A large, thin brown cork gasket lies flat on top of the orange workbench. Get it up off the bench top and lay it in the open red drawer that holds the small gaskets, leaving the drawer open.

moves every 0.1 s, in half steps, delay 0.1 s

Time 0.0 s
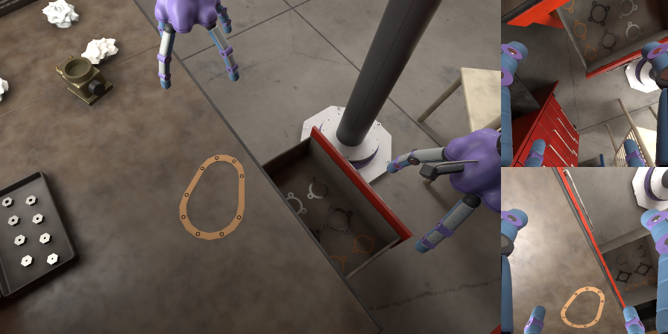C563 R464643396500600500580500439195t500390679i609500679m500609679r391500679 L588644304500600500421500561196t500610679i610500679m500390679r390500679

hold
Ri503500499r497500499
Ri513500494r487500494
Ri523500489r477500489
Ri526500486r474500486
Ri522500486r478500486
Ri516500488r484500488
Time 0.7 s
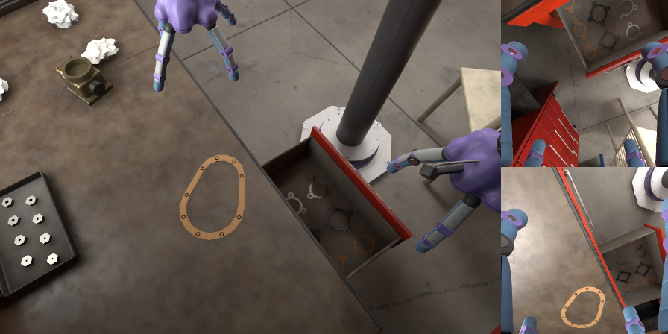C563 R464643396500600500580500439195t500390679i637500665m500609679r363500665 L588644304500600500421500561196t500610679i610500679m500390679r390500679

hold
hold
R500500498t500501500m500499500
R500502490495498497500t500512500m500488500
R501504478489494494500
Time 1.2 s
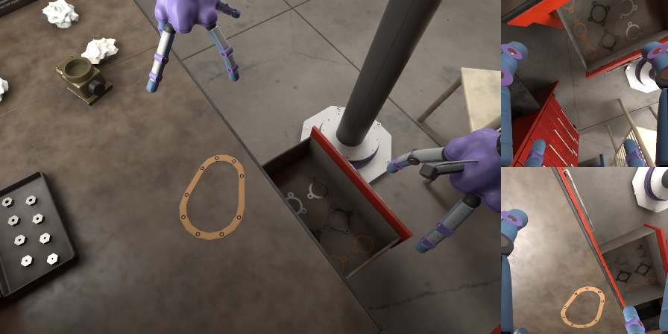C563 R464643395501600499580499440193t500393679i646500657m500606679r354500657 L588644304500600500421500561196t500610679i610500679m500390679r390500679

R501508464484490489500t500511500m500489500
R504512452479488485500t500506499m500490499
R504514442473488484500t500505500m500489500
R505516438469488483500t500505500m500489500
R505516438467488483500t500507500m500488500
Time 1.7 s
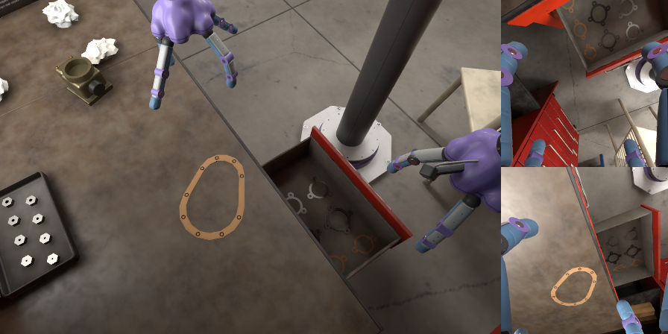C563 R466646382514597480584478451160t500407679i646500657m500587679r354500657 L588644305500600500421500561196t500610679i610500679m500390679r390500679

R507516438466488485500t500508500m500489500
R511514439464488486500t500508500m500489500
R515512440464490488500t500508500m500488500
R519512447462492488500t500508500m500488500
R522510453461494490500t500508500m500488500
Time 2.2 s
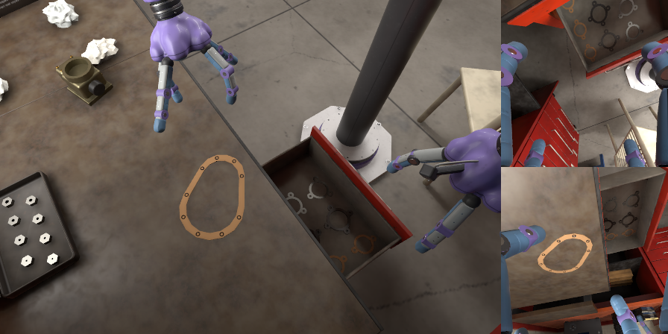C563 R470649366529584455584455470131t500420679i646500658m500570679r354500657 L588644304500600500421500561196t500610679i610500679m500390679r390500679

R525510460461496490500t500508500m500488500
R526512464461498492500t500508500m500488500
R528512473460500494500t500511500m500488500
R529514479460502494500t500512500m500488500
R530512484462504496500t500512500m500487497
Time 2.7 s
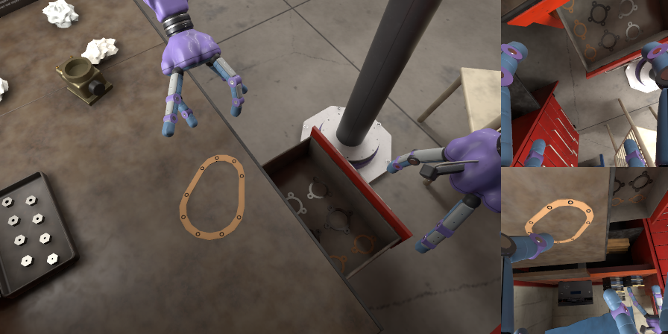C563 R476651357534566433582444487102t500432679i646500658m500555679r354500658 L588644304500600500421500561196t500610679i610500679m500390679r390500679

R529514488464506497500t500512500m500487493
R528512492468508497500t500512500m500488489
R525512497473508501500t500512500m500487487
R527510499477508501500t500512494m500489490
R534508495477512503500t500512489m500489494
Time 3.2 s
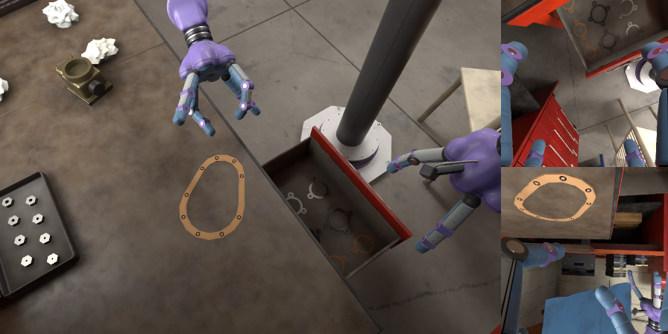C563 R483654354530543415581441499060t500453678i646500658m500533665r354500658 L588644304500600500421500561196t500610679i610500679m500390679r390500679

R542510492474518507500t500511487m500492498
R536508493480518506500t500513489
R519504496489510504500t500511494
R507500497498504502500
R502500498t500505499
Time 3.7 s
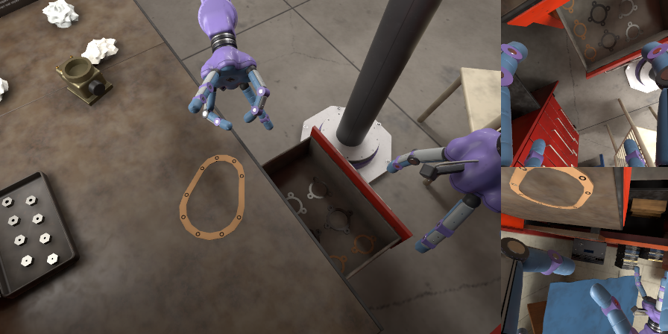C563 R489655353518532407583445498034t500472663i646500658m500525663r354500658 L588644304500600500421500561196t500610679i610500679m500390679r390500679

Rt500497502m500498499
Rt500498500i497500502m500491495r503500502
Rt500501499i499500500m500501500r501500500
Rt500504499i501500499m500502501r499500499
R500500500
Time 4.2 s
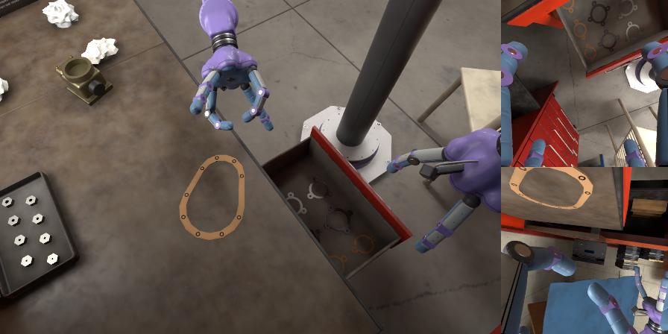C563 R490655353518532407583445497030t500473663i644500658m500523661r356500658 L588644304500600500421500561196t500610679i610500679m500390679r390500679

R502506502499504504500
R503516505498508508500
R506526511499516514500
R505534515498520520500
R504538519501524523500
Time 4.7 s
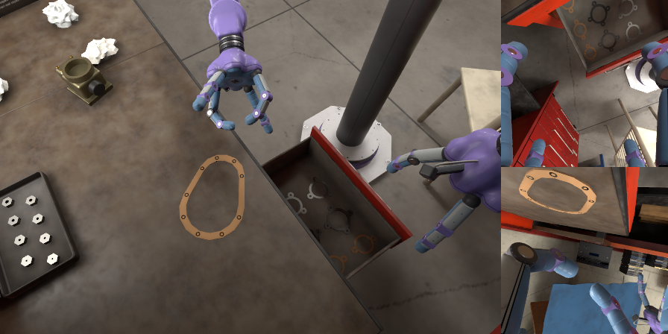C563 R490659355506532405588453490030t500474663i646500657m500525662r354500657 L588644304500600500421500561196t500610679i610500679m500390679r390500679

R501540523507526524500
R498534518514524521500
R496528507521520517500
R499524496526514512500
R505522487531506506500
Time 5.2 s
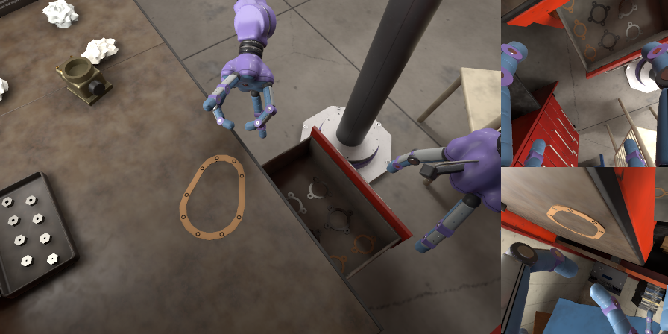C563 R489668358482544412590472468030t500474663i646500657m500525662r354500657 L588644304500600500421500561196t500610679i610500679m500390679r390500679

R506518479536500503500
R508518471538496504500
R509514465538492502500
R510512463536490501500
R508510461537488499500
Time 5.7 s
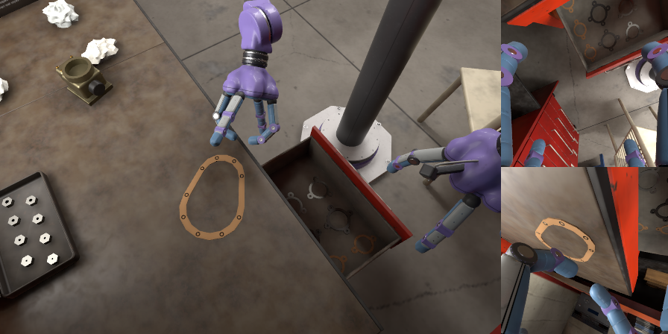C563 R491673351485569429593485466030t500474663i646500657m500525662r354500657 L588644304500600500421500561196t500610679i610500679m500390679r390500679

R509510459537486499500
R507510455535486499500
R505510456535486501500
R503510456535486501500
R499508455535486501500
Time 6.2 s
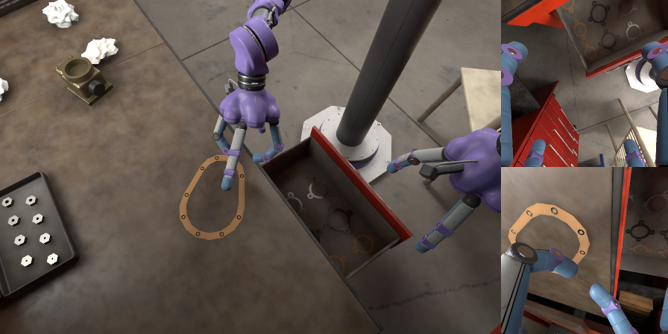C563 R493677341494588452597494476030t500474663i646500657m500525662r354500657 L588644304500600500421500561196t500610679i610500679m500390679r390500679

R497506454535486501500
R495506454534484503500
R493506456534484503500
R488504459532484503500
R486500467530484502500
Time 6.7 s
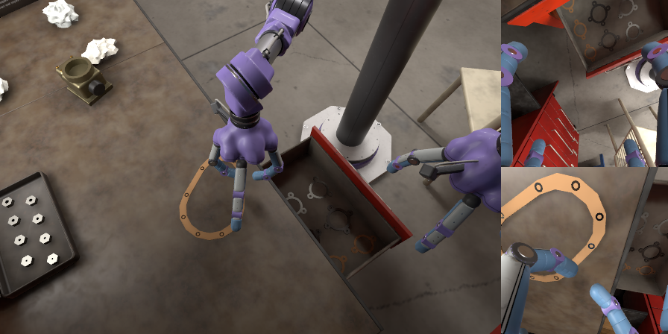C563 R492679330499598480600499491030t500474663i646500657m500525662r354500657 L588644304500600500421500561196t500610679i610500679m500390679r390500679

R489500475528484502500
R491498482524488501500
R496498489518490502500
R497498493510494502500
R500500498504498501500
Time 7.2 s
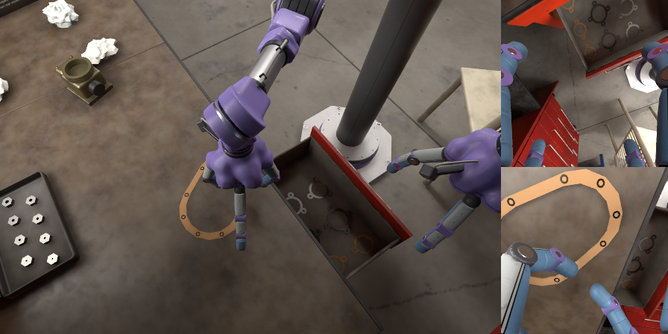C563 R490678326500600500600500502030t500474663i646500657m500525662r354500657 L588644304500600500421500561196t500610679i610500679m500390679r390500679

R498500500
hold
hold
R498516500
R496532499
R496538499
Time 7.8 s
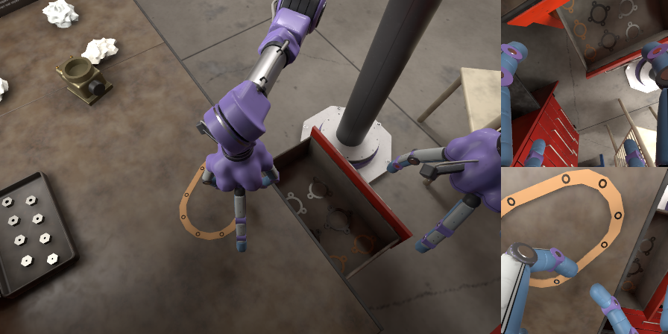C563 R490681326500600500600500502030t500474663i646500657m500525662r354500657 L588644304500600500421500561196t500610679i610500679m500390679r390500679

R496532499
R498528500
R500524500
R502520500
R502516500
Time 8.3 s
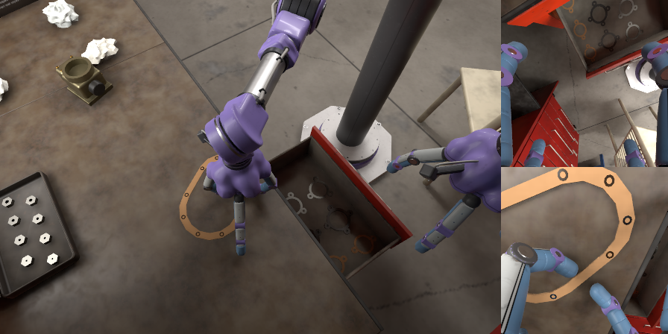C563 R490689326500600500600500502030t500474663i646500657m500525662r354500657 L588644304500600500421500561196t500610679i610500679m500390679r390500679

hold
hold
Rt500505500m500496500
hold
Rm500496500
Rt500504500m500496500
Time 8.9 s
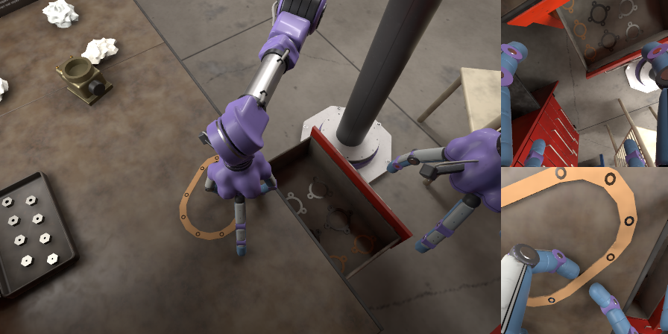C563 R490690326500600500600500502023t500479662i646500657m500522662r354500657 L588644304500600500421500561196t500610679i610500679m500390679r390500679

Rt500504500m500496500
Rt500504501m500496501
Rt500504501m500496501
Rt500504500m500496500
Rt500505500m500495500
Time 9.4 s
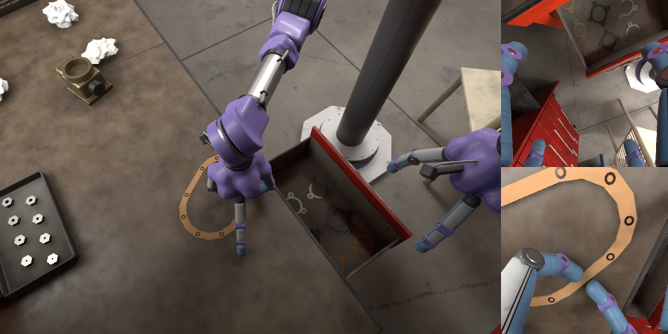C563 R490689326500600500600500502011t500485663i646500657m500516663r354500657 L588644304500600500421500561196t500610679i610500679m500390679r390500679

Rt500505500m500495500
Rt500499500m500499500
R500496500t500501498i498500502m500496497r502500502
R500490500t500503496i493500506m500495495r507500506
R500482500
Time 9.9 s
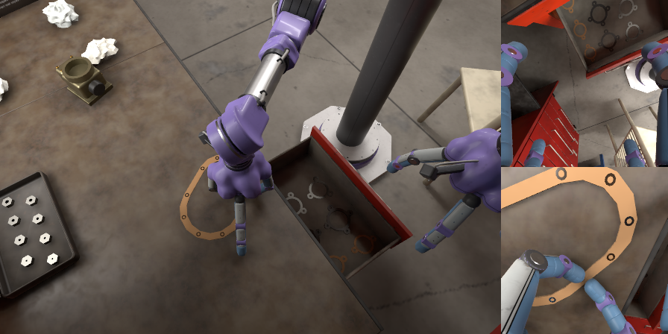C563 R490689326500600500600500502007t500487663i646500657m500514663r354500657 L588644304500600500421500561196t500610679i610500679m500390679r390500679

R500480500i492500506r508500506
R500480500i492500506m500495497r508500506
R500476500i492500506r508500506
R500474500i492500505r508500505
R498476500i492500505r508500505
